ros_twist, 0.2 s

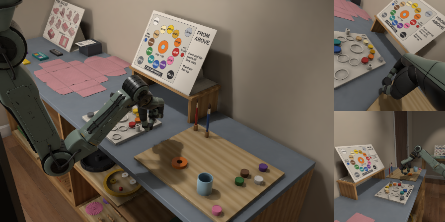R 424 312 103, 3 3 -100, 34 94 4, 13, tips 20 34 148, 20 78 150, 8 54 76, -13 51 68. Base. Camera 554 -799 831, -5 86 -51, 100 7 2

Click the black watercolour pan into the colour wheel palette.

twist: {linear: {x: -0.248, y: 0.034, z: -0.015}, angular: {x: 0.00, y: 0.01, z: 0.79}}
gripper: {position: 0.000}
thumb: {thumb_x: 0.000, thumb_y: 0.000, thumb_z: 0.000}
index: {index_x: 0.000, index_y: 0.000, index_z: 0.000}
middle: {middle_x: 0.000, middle_y: 0.000, middle_z: 0.000}
ring: {ring_x: 0.000, ring_y: 0.000, ring_z: 0.000}
cmd_vel: {linear: {x: 0.000, y: 0.000}, angular: {z: 0.00}}
